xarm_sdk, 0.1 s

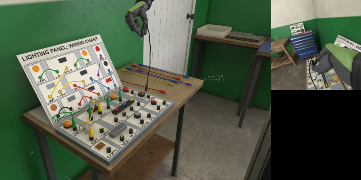R 391 -357 1155, -19 67 -72, 96 28 0, 0, tips 15 37 124, 16 59 126, 7 45 63, -10 44 55. Camera 557 438 1332, -16 -87 -47, -98 17 1
arm.set_servo_cartesian([391.3, -356.7, 1154.6, 179.6, -44.1, 106.5])
arm.set_gripper_position(3)
arm.move_thumb(15.2, 36.8, 124.3)
arm.move_index(15.8, 59.2, 125.9)
arm.move_middle(6.6, 45.1, 62.6)
arm.move_ring(-10.0, 43.7, 55.0)

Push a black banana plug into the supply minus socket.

arm.set_servo_cartesian([388.8, -352.0, 1147.1, 179.9, -43.7, 105.2])
arm.set_gripper_position(1)
arm.move_thumb(16.7, 50.6, 120.1)
arm.move_index(18.0, 45.0, 121.1)
arm.move_middle(6.6, 45.0, 63.4)
arm.move_ring(-9.9, 43.2, 55.4)
